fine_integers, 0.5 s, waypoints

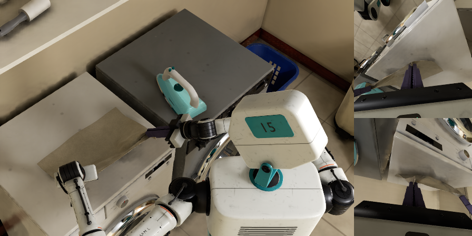R 416 338 107, 35 74 -57, -91 43 0, 3. L 211 574 108, 46 -1 -89, -19 98 -11, 3. Camera -664 366 1567, 62 -7 -78, -3 -100 7
41626,33830,10710,-12080,19061,6328,274,21134,57426,10785,-2937,26516,-828,252

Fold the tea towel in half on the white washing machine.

37458,31476,21807,-11690,20252,5472,502,17027,55432,21457,-6394,27868,-2425,406
